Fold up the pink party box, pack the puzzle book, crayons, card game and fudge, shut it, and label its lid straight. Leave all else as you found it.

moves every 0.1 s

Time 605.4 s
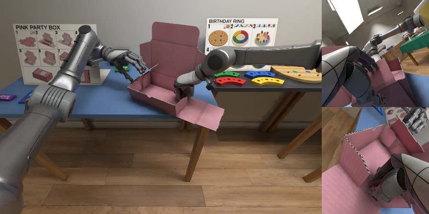C541 R527599375507599514408501538000t517539634i525556635m506551632r489551629e616530314 L473578391561575472432567530072t512492634i525403635m506406635r489406631e418571332 E500541

Rt504531486 L504505495502498504500i500506500e492506496
Rt504531486 L504505495502498504500
Rt504531486 L504506495502498504500
Rt504531486 L504507495502498505500
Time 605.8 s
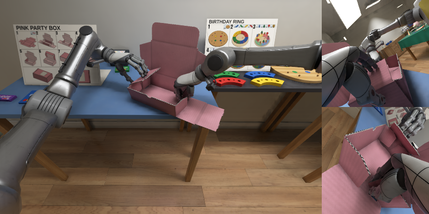C541 R527600375507599514408501538000t517539634i525556635m506551632r489551629e616530314 L474580390557579476427561530070t512492634i525406635m506406635r489406631e414575330 E500541

Rt504531486 L504507496502498505500
Rt504531486 L503507497502499504500
Rt504531486 L502507498502499504500m501499500
Rt504531486 L502506498502500504500
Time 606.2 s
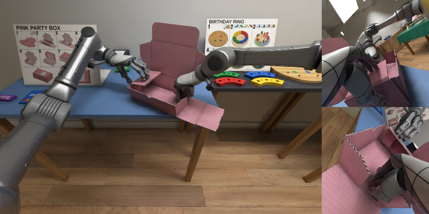C541 R527600375507599514408501538000t517539634i525556635m506551632r489551629e616530314 L475583389552583480423556530069t512492634i525408635m506406635r489406631e412577329 E500541

Rt504531486 L502505498502500504500i500500501
Rt504531486 L502503499501500503500i500499500
Rt504531486 L501502499
Rt504531486 Li500499500
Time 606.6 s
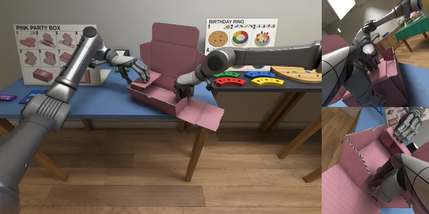C541 R527600375507599514408501538000t517539634i525556635m506551632r489551629e616530314 L476585388549585481421552531070t512492634i525407635m507405635r489406631e412578329 E500541

Rt504531486 Li501499500
Rt504531486 L500500500501500501500i501500500m499500500r500501500
Rt504531486 L502503499502501504500t501497500i500500499r500505500
Rt504531486 L504505498503502509500t501493500i499500500
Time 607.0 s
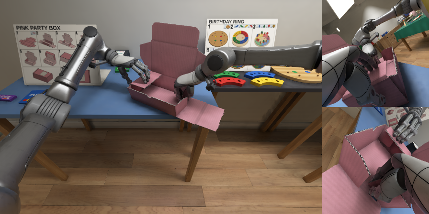C541 R527600375507599514408501538000t517539634i525556635m506551632r489551629e616530314 L476585388547587482420550532070t512492634i525407635m506405635r489407631e413577329 E500541

Rt504531486 L505507499505502512500t501496500i500501500r500504500
Rt504531486 L504506500506502513500t500496500i500505501m500503501r500502500
Rt504531486 L502507500505502513500t500497500m500503500r500501500
Rt504531486 L501507500505502514500t499498500
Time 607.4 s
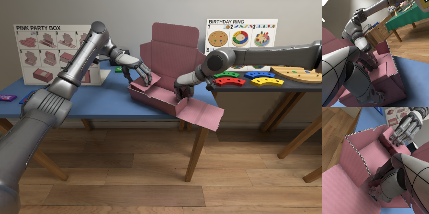C541 R527600375507599514408501538000t517539634i525556636m506551632r489551629e616530314 L477587389531594488414533538064t513486634i525408636m506405635r489410631e414574331 E500541

R500510498t504531486 L501510500505502515500t499499500r500501500
Rt504531486 L500514501505502515500t499499500
Rt504531486 L500516501504502511500t499499500
Rt504531486 L499502500498499496500t500496499i500508500m500506501
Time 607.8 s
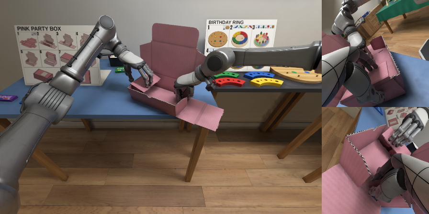C541 R527600376507599514408501538000t517540634i525556636m506551632r489551629e616530315 L477587390517598494411518542063t513485634i525407635m506404634r489410631e416570333 E500541

Rt504531486 Lt500495499i500509500
Rt504531486 Lt500494499i499509499m500506500r500501500
Rt504531486 Lt500497500i499506500
Rt504531486 Lt500496500i499505500m500504500
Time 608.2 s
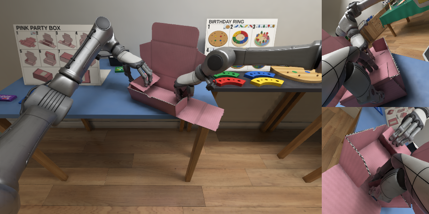C541 R527600375507599514408501538000t517539634i525556635m506551632r489551629e616530314 L477586389523597491412525540058t513484634i525412635m506408635r489412631e415571331 E500541

R500508498t502516494i498491496 Lt500496500r500501500
R500505497t500500501i500499500m500499500 Lt500495500
R500502497t500499500i500501500m500501500r500501500 Lt500496500
R500498497 Lt500496500r500501500
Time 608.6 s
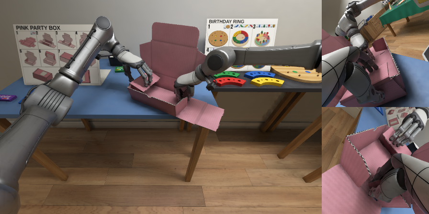C541 R527599374508599514407502538001t516537635i525556636m506551632r489551629e616530314 L477586389523597491412524540058t513484634i525411636m506408635r489412631e415571331 E500541

R499495497t500501499i500502500m500502500r500502500
R498491497t500500499m500502500r500502500
R498488497t500497499i500506500m500506501r500506500
R498484498t499493499i500511500m500512502r500509500
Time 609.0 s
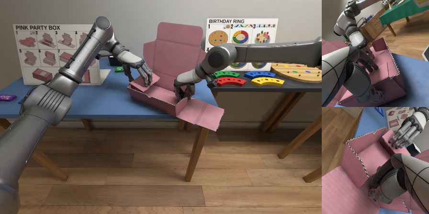C541 R527596373508599514407503537005t516536634i525559636m506555632r489554629e616528313 L477586388523597491412524540058t513484634i525411636m506408635r489413631e415571331 E500541

R498481498t499491500i500513500m500514502r500513501
R499478497t498491500i500512500m500514502r500516502
R499476496t499491501i500511500m501514502r500517502
R497473495t498490500i500511500m501513501r500515501
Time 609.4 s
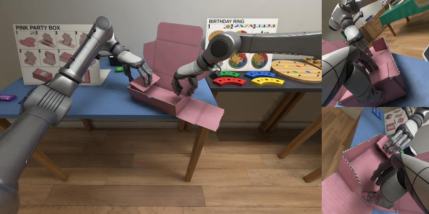C541 R526587372508599514407503537033t514525634i525575636m506573635r489573631e616524311 L477586388522597491412524540058t513484634i525412636m506408635r489413631e415571331 E500541

R497472494t499491500i500510500m500512500r500512500
R498472493499500500500t499495500m500507500
R500475491498500501500
R501476489496499502500m500501500
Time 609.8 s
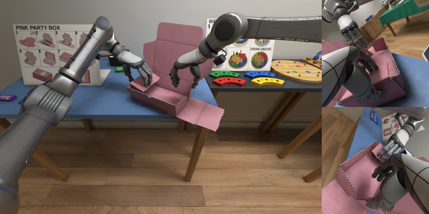C541 R526575369508599513407502537051t513516634i525585636m506584635r489585631e617519309 L477586389523597491412524540058t513484634i525411636m506408635r489413631e415571331 E500541

R502478488496499502500
R502481488496500502500
R502483488496500502500
R501484489496499501500
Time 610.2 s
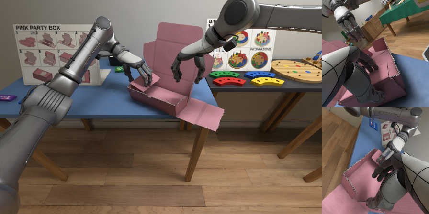C541 R526567364504600507407501536052t513516634i525585636m506584635r489585631e619517306 L477586389522597491412524540058t513484634i525412636m506408635r489413631e415571331 E500541

R500488492
R500495496499500500500
R500499499
hold
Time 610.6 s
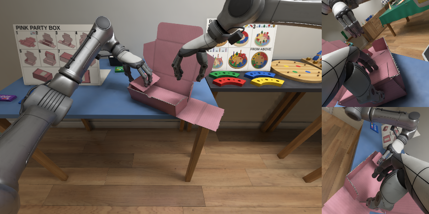C541 R527564362504600505407502536052t513516634i525585636m506584635r489585631e619516305 L477586389522597491412524540058t513484634i525412636m506408635r489413631e415571331 E500541

hold
hold
R499501499501498499500
R499502499503495497500
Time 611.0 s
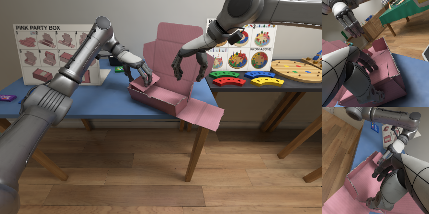C541 R527564362505600506406503534052t513516634i525585636m506584635r489585631e619516305 L477586389522597491412524540058t513484634i525412636m506408635r489413631e415571331 E500541

R500503499504492495500e495497503
R500504499506488493500e493496504
R500506499508484491500e492497506
R499506500509481489500e490497507
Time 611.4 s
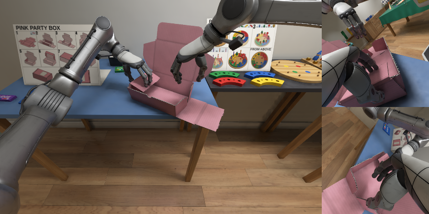C541 R527567362514597518402511515052t513516634i525585636m506584635r489585631e617515306 L477587389522597491412524540058t513484634i525412636m506408635r489413631e415571331 E500541

R499506501510477487500e488496508
R500507502511474486500e487495508
R499507502512471484500e485494508
R499506502513468482500e483494509 Lt499496500i500504500r500501500
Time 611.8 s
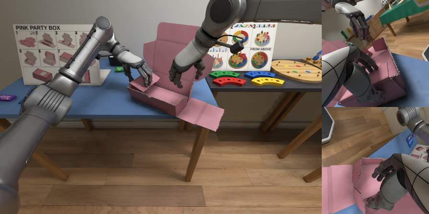C541 R527569365523588542408534478052t513517634i525585636m506585635r489585631e612511309 L477586389522597491412524540058t513484634i525412636m506408635r489413631e415571331 E500541

R498506504512465481500e482493509 Lt499496500
R497504505512462480500e480491509 Lt499496500
R496503505511460479500e479491509 Lt499496499r500501500
R494502505510458478500e478491509 Lt499496499
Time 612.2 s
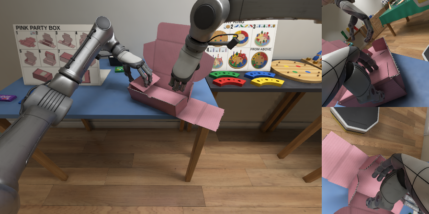C541 R526571368514572568448564443052t513517634i525585636m506585635r489585631e604508312 L477587389522597491412524540058t513484634i525412636m506408635r489414631e415571331 E500541

R493502505508456477500e477491508 Lt499496500
R492501504507455476500e476490507 Lt499496500
R491501503506455475500e475490506 Lt499496500
R490501502504455474500e474490506 Lt499496500
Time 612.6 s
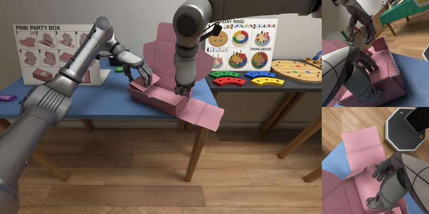C541 R521571371488564576518576438052t513517634i525585636m506585635r489585631e595503315 L477587389522597491412524540058t513484634i525412636m506408635r489414631e415571331 E500541

R490500501501456474500e474490505 Lt499496500
R491500499499457474500e475490504 Lt499496500
R492501498498458473500e475491503 Lt499497499
R493501497496460473500e475491503 Lt499497499
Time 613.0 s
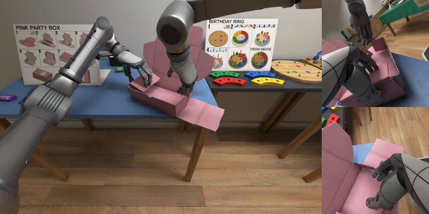C541 R517572370470575559578555470052t513517634i525585636m506585635r489585631e585498316 L477587389522597491412524540058t513484634i525412636m506408635r489414631e415571331 E500541

R494501496494463474500e476491502 Lt499497499
R496500495493465474500e477492501 Lt499496500
R498500494493468474500e478493500 Lt499496500
R500499494492471476500e479493499 Lt499497500
